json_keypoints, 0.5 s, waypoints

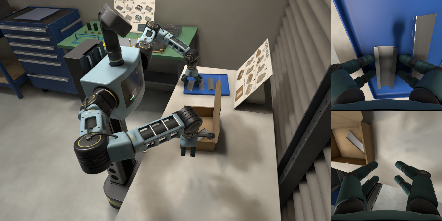R 433 -192 978, -5 26 -97, 18 -95 -26, 36, tips 18 -26 131, 19 26 131, -19 26 131, -19 -26 131. L 289 471 802, 0 0 -100, 100 6 0, 44, tips 19 30 114, 19 -30 114, -19 -30 114, -19 30 114. Base. Camera 559 -737 1687, -27 69 -67, 95 32 -6
{"right": {"points": [439.5, -222.4, 1093.5, 428.4, -165.3, 984.9, 438.4, -218.0, 970.4], "thumb": [18.2, -26.2, 131.2], "index": [18.6, 25.6, 131.0], "middle": [-18.6, 25.8, 131.1], "ring": [-18.6, -26.0, 130.8]}, "left": {"points": [288.5, 470.4, 921.7, 320.5, 472.4, 801.7, 256.9, 468.7, 801.6], "thumb": [18.6, 30.0, 114.0], "index": [18.6, -29.8, 113.8], "middle": [-18.6, -29.9, 113.8], "ring": [-18.6, 29.9, 113.9]}, "base": [0.0, 0.0, 0.000]}

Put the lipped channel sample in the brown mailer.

{"right": {"points": [439.8, -221.1, 1093.1, 429.1, -164.7, 984.2, 439.0, -217.1, 970.0], "middle": [-18.6, 26.1, 131.0], "ring": [-18.6, -25.6, 130.9]}, "left": {"points": [288.7, 470.5, 923.7, 308.1, 471.6, 803.7, 269.4, 469.5, 803.7], "thumb": [18.6, 12.6, 103.8], "index": [18.6, -4.4, 98.1], "middle": [-18.6, -4.3, 98.1], "ring": [-18.6, 4.1, 98.1]}, "base": [0.7, 0.6, 0.000]}
